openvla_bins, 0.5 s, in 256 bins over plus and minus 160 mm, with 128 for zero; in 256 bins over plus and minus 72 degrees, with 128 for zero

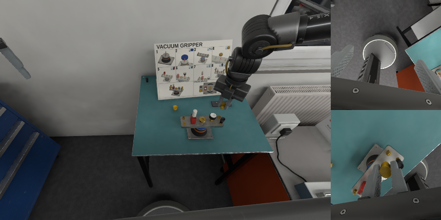R 242 -21 603, 0 63 78, 80 46 -37, 18. L -368 -54 305, 0 63 78, 74 -53 42, 110. Base. Camera 624, 0 -63 -78

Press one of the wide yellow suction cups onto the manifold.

130 143 144 128 122 121 37 128 128 128 128 128 128 255 128 128 128
